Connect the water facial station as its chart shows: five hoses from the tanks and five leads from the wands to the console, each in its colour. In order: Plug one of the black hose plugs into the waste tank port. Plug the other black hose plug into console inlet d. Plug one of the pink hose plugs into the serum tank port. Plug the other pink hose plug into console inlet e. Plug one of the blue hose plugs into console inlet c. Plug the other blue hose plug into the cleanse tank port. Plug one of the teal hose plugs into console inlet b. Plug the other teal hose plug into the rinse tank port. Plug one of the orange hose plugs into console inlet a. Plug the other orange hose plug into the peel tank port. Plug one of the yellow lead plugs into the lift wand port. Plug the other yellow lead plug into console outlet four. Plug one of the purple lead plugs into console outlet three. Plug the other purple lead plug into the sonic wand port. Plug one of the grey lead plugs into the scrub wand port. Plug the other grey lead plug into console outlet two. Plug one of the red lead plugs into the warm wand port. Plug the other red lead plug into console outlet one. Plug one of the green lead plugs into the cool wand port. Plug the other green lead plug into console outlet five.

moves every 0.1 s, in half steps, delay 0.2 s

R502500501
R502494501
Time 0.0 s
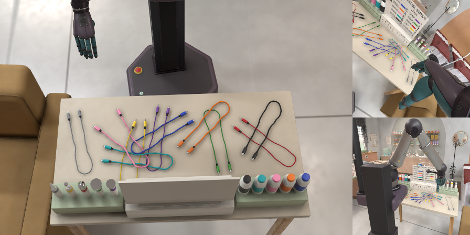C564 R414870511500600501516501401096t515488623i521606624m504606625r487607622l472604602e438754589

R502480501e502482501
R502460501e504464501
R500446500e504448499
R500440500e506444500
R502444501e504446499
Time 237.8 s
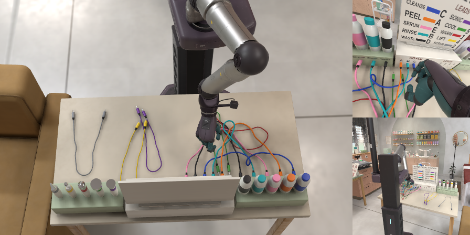C564 R531917427533594488467500406012t517528606i517566608m507544574r490540566l479539560e551789440

R374514538501430498500e397572472
R374520538501430498500e401580480
R374524538501430498500e405584487
R374528538501430498500
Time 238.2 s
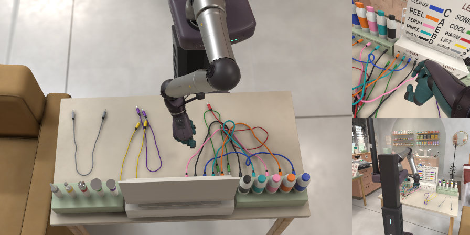C564 R509919433536593503507500400012t517528606i517566608m507544574r490540566l479539560e531800433

R374532538501430498500
R376534539503430499500
R378532538503430499500
R381532536502430501500e422584523
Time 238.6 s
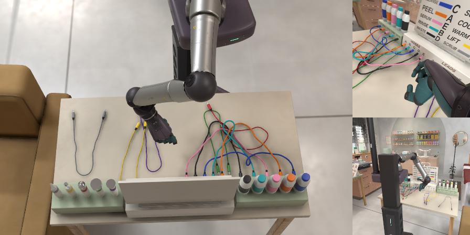C564 R487924440532593517547500412012t517528606i517566608m507544574r490540566l479539560e515815431

R384532535500432500500e429578528
R389530533500436500500e429570532
R405524530500446500500e440558532
R430518524500460500500
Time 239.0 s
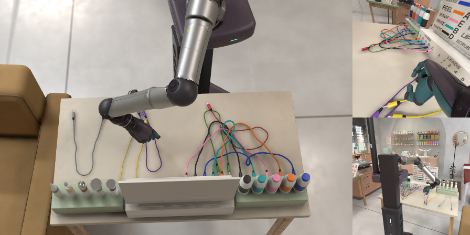C564 R466930446523593530579500438012t517528606i517566608m507544574r490540566l479539560e501829435

R457512514500476500500
R480506508499488502500
hold
hold
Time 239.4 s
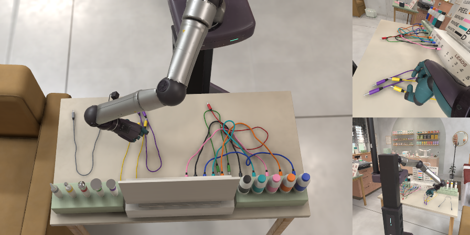C564 R454933449516593534591500458012t517528606i517566608m507544574r490540566l479539560e491837440

hold
R499498502500500500500
R501500504
R498508516495500502500
R496520530487502506500
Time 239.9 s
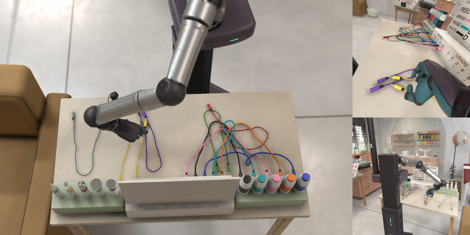C564 R454933450515593534591500459012t517528606i517566608m507544574r490540566l479539560e491838440

R493536544480502510500
R493546550477502511500
R491548543482502509500
R487542529
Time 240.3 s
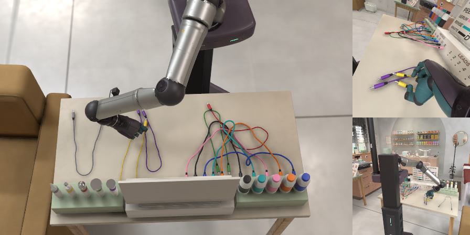C564 R453938454512596527591500458012t517528606i517566608m507544574r490540566l479539560e490839440

R478530520
R473516516
R478510514
R487508508e480498510
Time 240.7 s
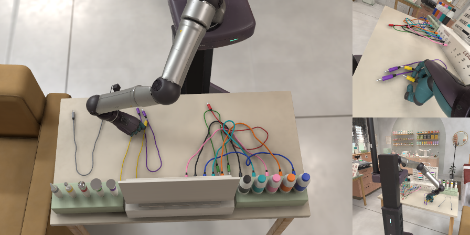C564 R450945459510597521590500457012t517528606i517566608m507544574r490540566l479539560e487842443

hold
hold
hold
hold
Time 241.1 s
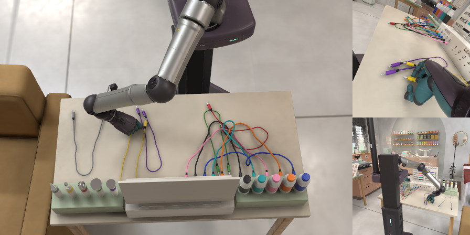C564 R447946460510597521590500457012t517528606i517566608m507544574r490540566l479539560e483843445

R501500503t500504500i500495500
hold
Rt500504500i501495500
R501502503i501495500
Rt500502500i501495500
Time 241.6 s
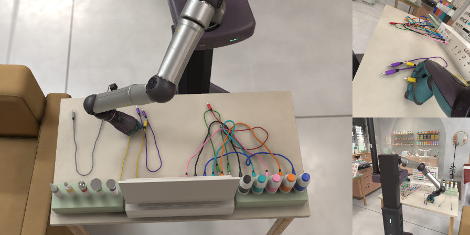C564 R447946460510597521590500457008t517531606i518563608m507544574r490540566l479539560e483843445

Rt500502500i500495500
Rt500503500i500497500
Rt501506497i501494496m500500499r500500499l500500499
Rt502513493i503487492m500500497r500500497l500500497
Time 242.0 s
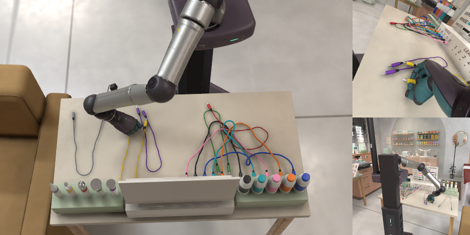C564 R447946460510597521590500457003t518533606i519558608m507544574r490540566l479539560e483843445

Rt502519488i504482487
Rt501514492i503486492m500500497r500500497l501501497
Rt501513494i503488494m500500497r500500497
Rt500508497i502492497m500500497l501501498
